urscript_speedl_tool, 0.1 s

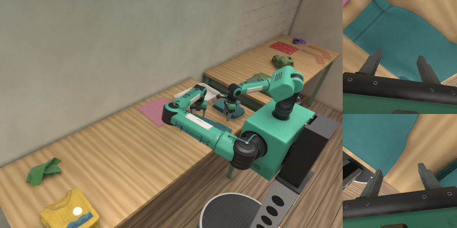R 449 1059 1338, -7 100 -7, -9 6 99, 72. L 247 1058 1333, 7 100 7, 99 -6 -11, 72. Base. Camera 1946, 4 62 78, 100 -6 0

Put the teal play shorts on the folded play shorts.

speedl(in_tool([0.073, 0.009, 0.019, 0.04, 0.04, -0.61]), a=5) # right
rq_move(89) # right
speedl(in_tool([-0.093, 0.029, -0.003, -0.05, 0.05, 0.64]), a=5) # left
rq_move(87) # left
set_base([0.000, 0.000, 0.00])
